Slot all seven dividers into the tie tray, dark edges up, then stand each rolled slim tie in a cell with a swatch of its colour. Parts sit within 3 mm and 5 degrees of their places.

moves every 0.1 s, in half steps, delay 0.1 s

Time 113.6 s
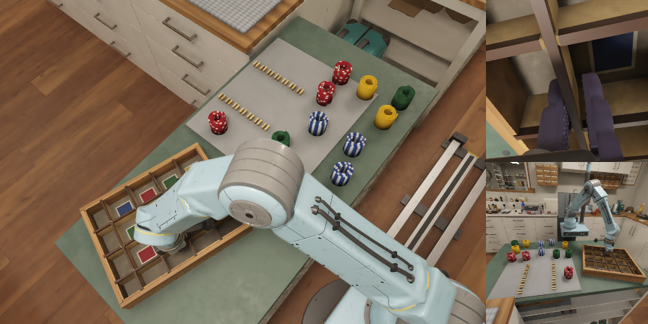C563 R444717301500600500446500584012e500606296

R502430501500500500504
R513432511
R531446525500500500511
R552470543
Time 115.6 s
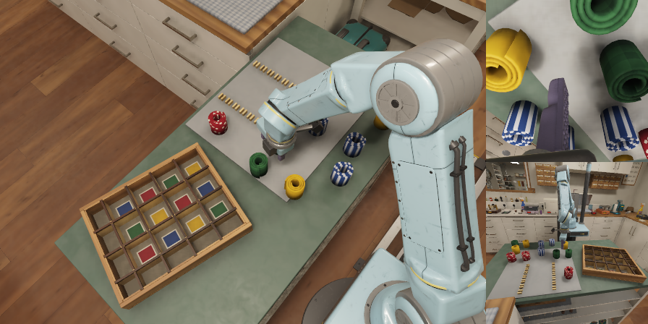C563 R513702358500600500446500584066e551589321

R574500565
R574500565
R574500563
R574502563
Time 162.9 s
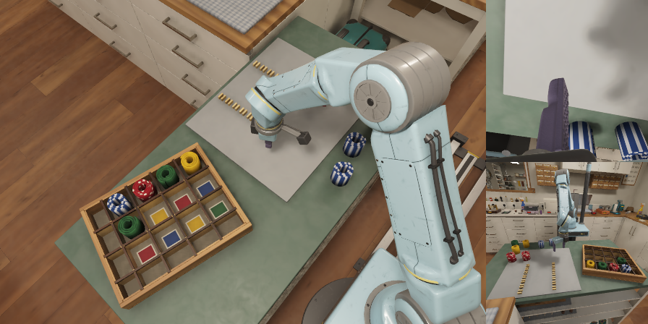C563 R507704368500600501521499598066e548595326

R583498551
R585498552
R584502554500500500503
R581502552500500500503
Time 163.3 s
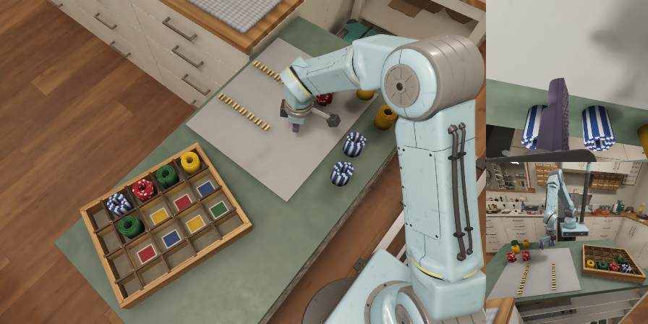C563 R525703380500600501521499598066e560597331

R581500552500500500503
R582500553500500500496
R584502554
R584502554
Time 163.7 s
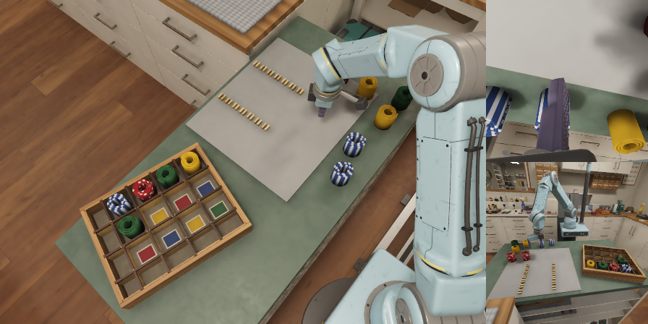C563 R544704391500600500521500598065e570600335

R582500553
R582500555
R582500555
R581500552
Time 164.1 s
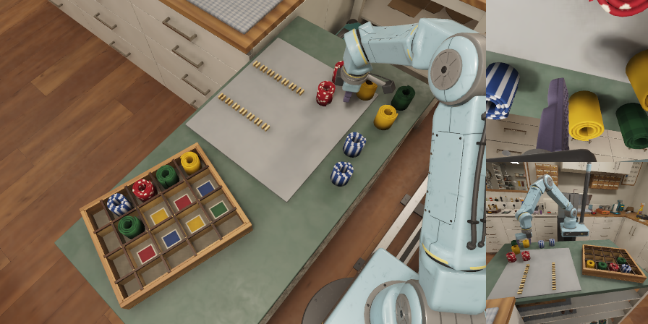C563 R562704403500600500521500598065e580606340

R571502544
R552506533
R529516520
R510524506
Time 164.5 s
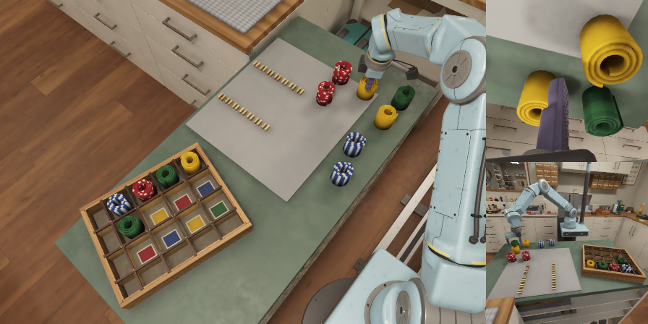C563 R576705412500600500521500598065e586612343

R502518501
R500506500e506504502
hold
hold
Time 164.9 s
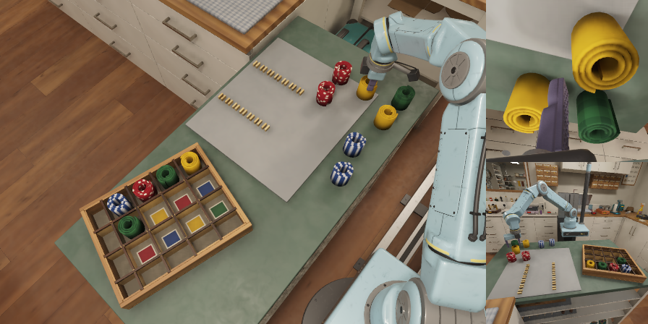C563 R576708413500600500521500598065e587613344

R499510502
R499520502
R499524504
R500520504
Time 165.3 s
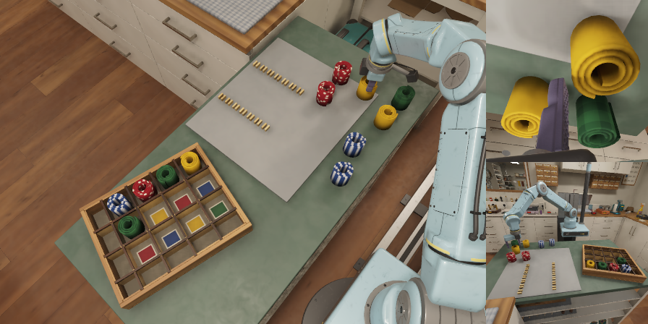C563 R576711413500600500521500598065e587616345

R502516505
R502510505
R500504504
hold
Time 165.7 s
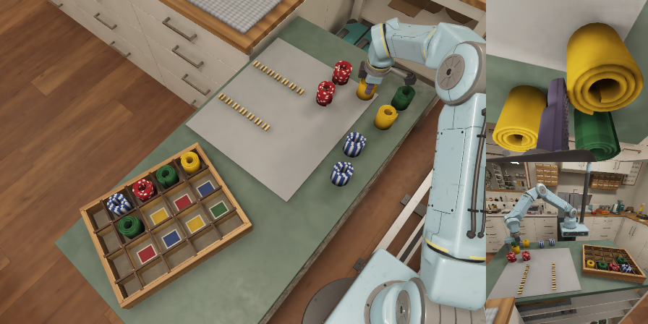C563 R576714414500600500521500598065e587618346

hold
R500500500500500500483
hold
hold
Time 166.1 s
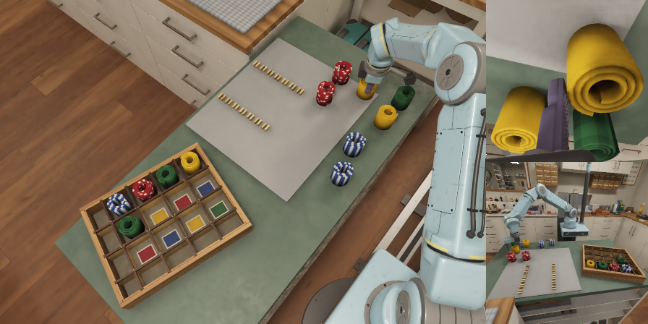C563 R576714414500600500521500598057e587618346

hold
hold
R500500500500500500493
hold
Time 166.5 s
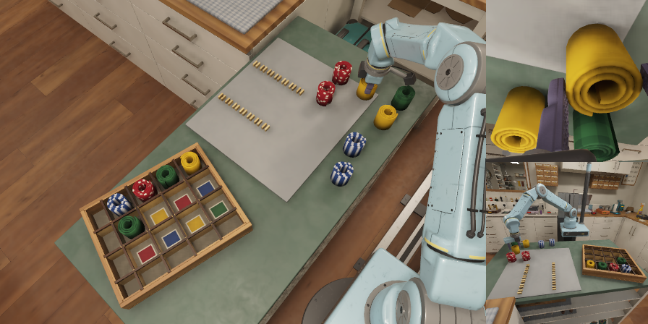C563 R576714414500600500521500598053e587618346

R500500500500500500504
hold
hold
hold
R500484500
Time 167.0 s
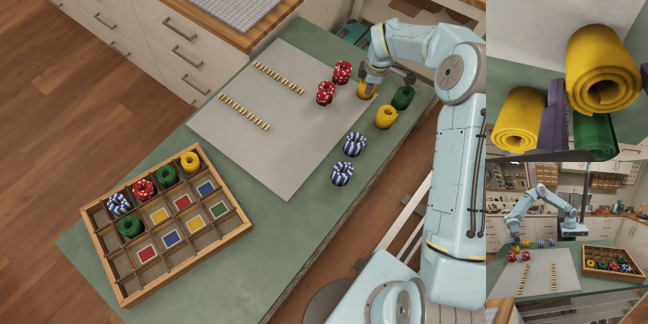C563 R576714414500600500521500598053e587618346

R500464500
R501442498
R499430497
R487428491
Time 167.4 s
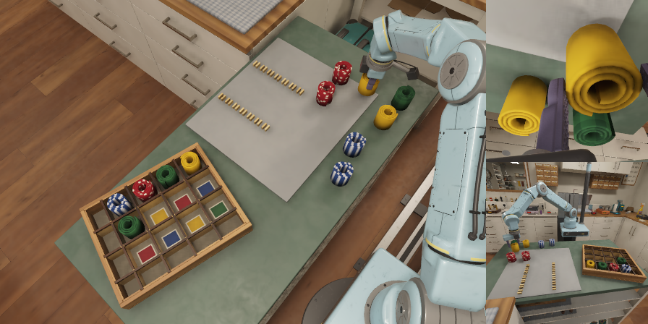C563 R576704414500600501521499598053e586612343

R470440482
R448466467
R428488453
R418498447
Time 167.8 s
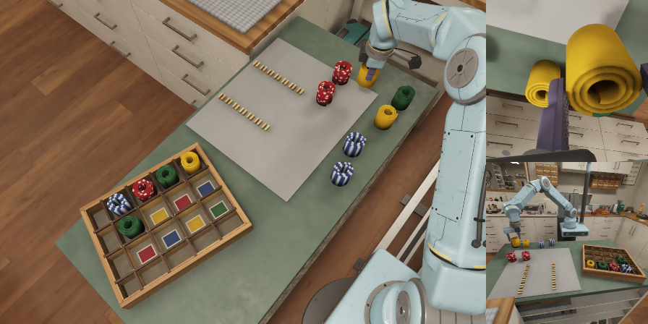C563 R568694408500600501521499598053e581603337

R418500447
R419500448
R418500447
R418502447e464480482
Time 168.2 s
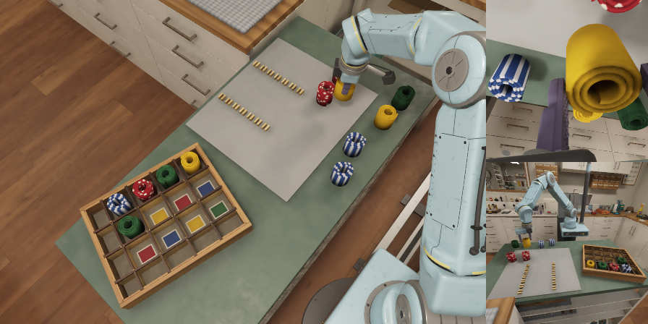C563 R550694397500600501521499598053e571597332

R418502447
R419500449
R417500449
R419500449
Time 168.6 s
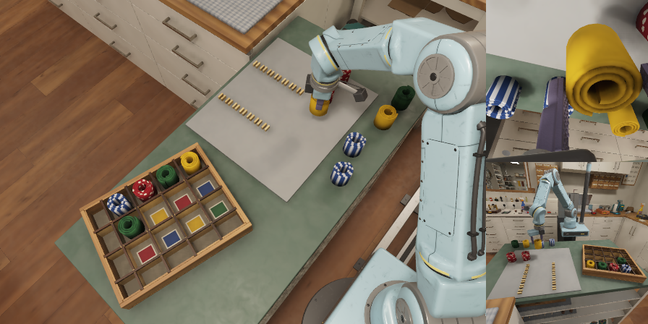C563 R531694385500600501521499598053e562593328

R419500448
R418498447
R418498447
R418498445
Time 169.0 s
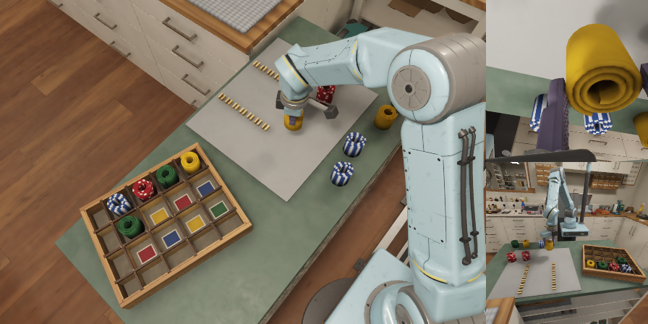C563 R513694374500600501521499598053e552591324

R420500446
R419500448
R418500447
R419500448
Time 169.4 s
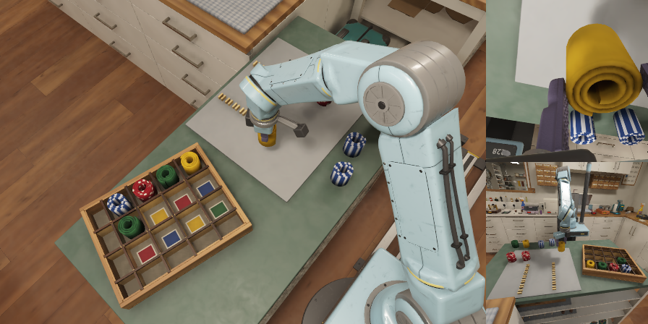C563 R495694362500600500521500598053e541591319

R419500448
R419500449
R419498449e454514485
R421498448
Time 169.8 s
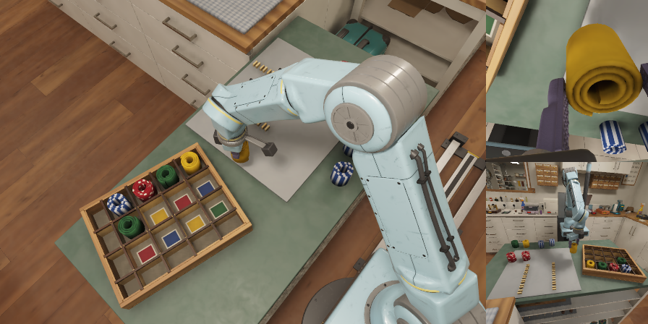C563 R477694350500600500521500598053e530593315

R421500448
R418502447
R418502447
R418502447
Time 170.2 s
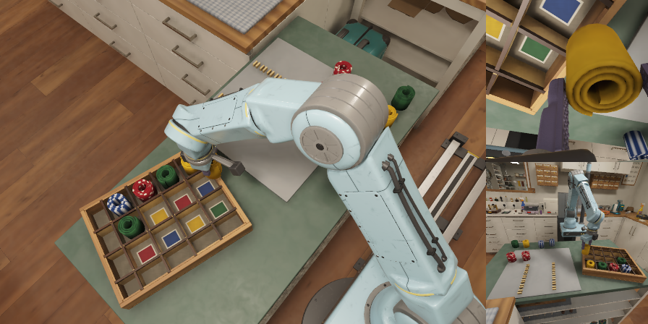C563 R459694339500600500521500598053e519597310

R418500447
R418500447
R419498448
R419500448
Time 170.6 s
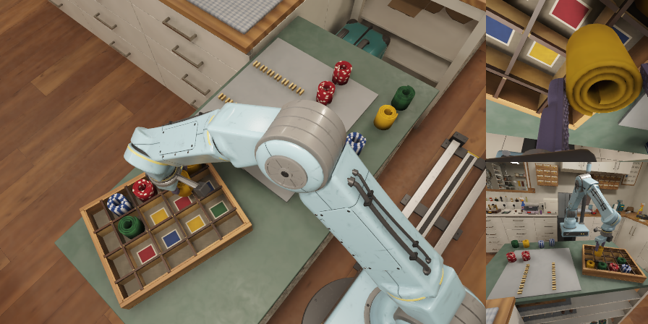C563 R441694327500600500521500598053e507603304

R422506451
R443528463
R464552476
R483564489
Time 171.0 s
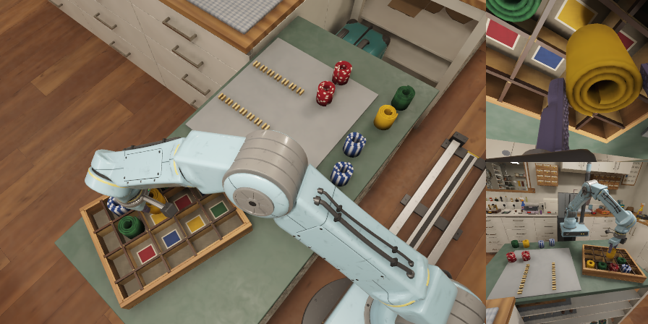C563 R427698317500600500521500598053e497613300

R494560498
R500550500
R502536501
R500518500
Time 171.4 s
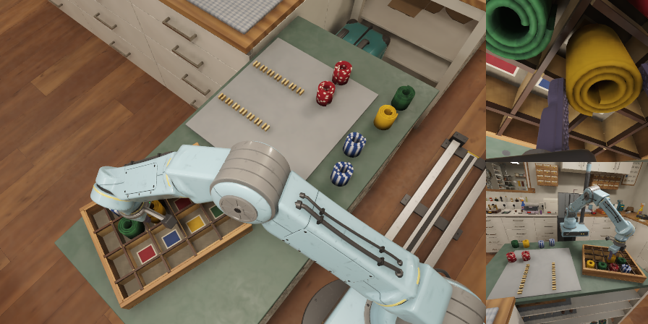C563 R425710317500600500521500598053e494618301

hold
hold
hold
R500504500
R499506497
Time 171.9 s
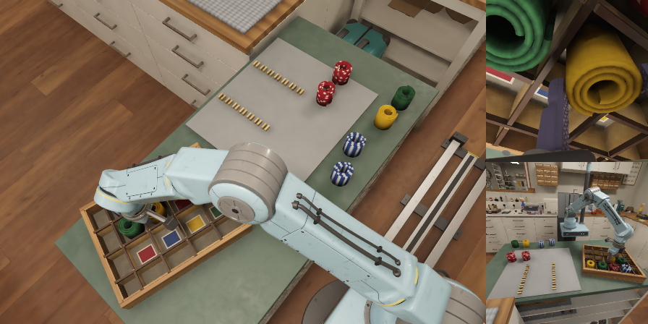C563 R425712317500600500521500598053e493619301

R499508497
R500506500
hold
hold
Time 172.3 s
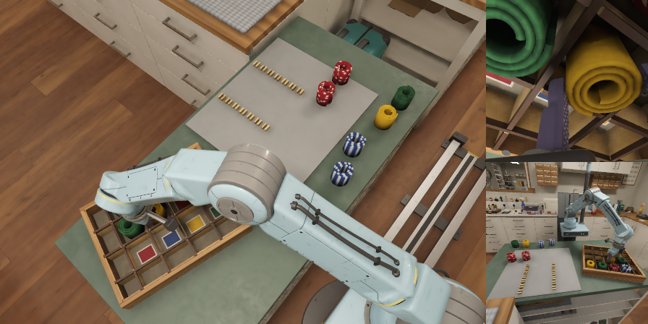C563 R425713316500600500521500598053e493619301

hold
R500500500500500500515
R500500500500500500508
hold
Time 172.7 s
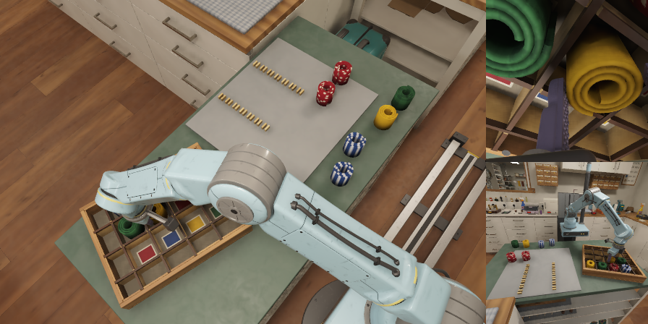C563 R425713317500600500521500598065e493619301

hold
hold
hold
R500496496
R500490494
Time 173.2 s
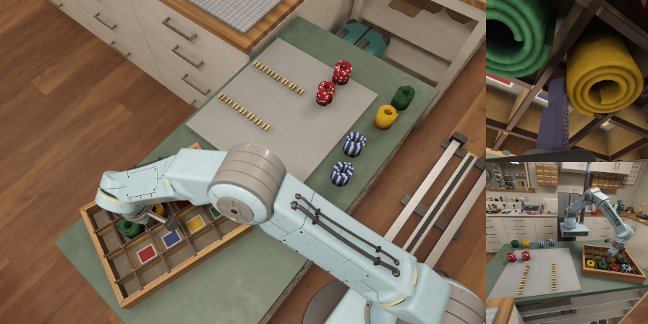C563 R425713316500600500521500598061e493619301

R500478496e506490500
R502468501
R513462511
R528464522
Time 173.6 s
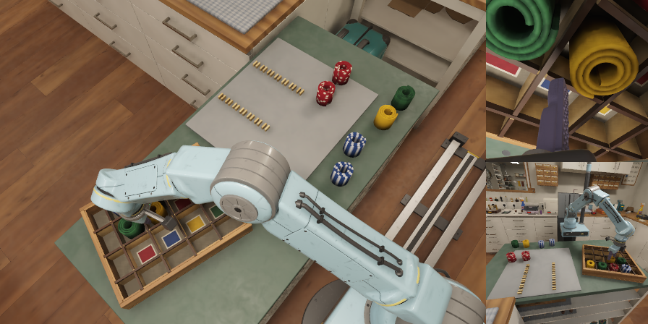C563 R426706316500600500521500598061e496615301

R551478539
R569492554500500500504
R578500560
R578500560
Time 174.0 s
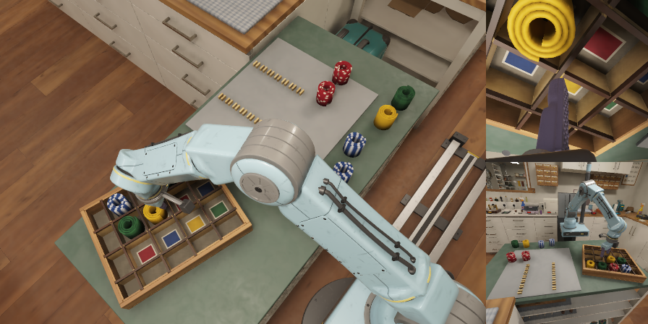C563 R440704327500600501521499598065e505608307

R578500560501500498497
R578498560
R576500559
R576500559
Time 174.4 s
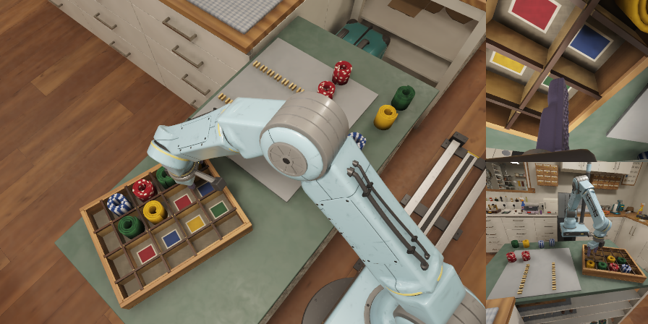C563 R457704340500600501521499598062e516603314

R576500559e553488535
R576500559
R580500561
R578502560500500500505
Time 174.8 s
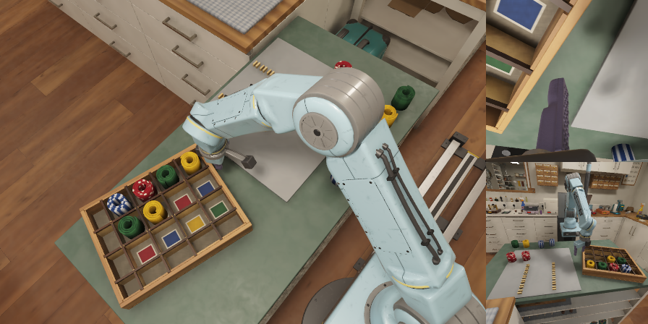C563 R474704353501600501521499598062e528600321

R577502562
R575500561
R576500559500500500497
R578500560
